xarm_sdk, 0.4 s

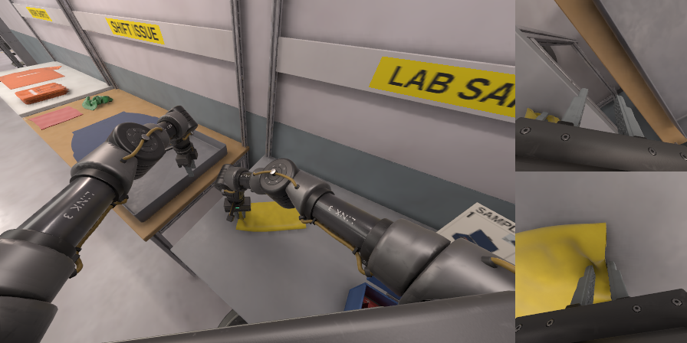R 537 32 813, 0 -6 -100, 7 100 -6, 21. L 701 239 972, 0 0 -100, 100 -2 0, 42. Base. Head -6 47. Camera 129 -8 1546, 68 -7 -73, -10 -100 0
right.set_servo_cartesian([537.1, 32.1, 813.4, -176.7, 0.2, 176.0])
right.set_gripper_position(161)
left.set_servo_cartesian([701.1, 238.6, 972.5, -180.0, 0.1, 88.8])
left.set_gripper_position(322)
base.move(0.0, 0.0, 0.0)
head.move(-5.6, 46.9)

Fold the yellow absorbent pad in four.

right.set_servo_cartesian([536.3, 19.5, 811.4, -176.7, 0.2, 175.9])
right.set_gripper_position(43)
left.set_servo_cartesian([701.3, 238.6, 972.4, -180.0, 0.1, 88.8])
base.move(0.3, 0.0, 0.0)
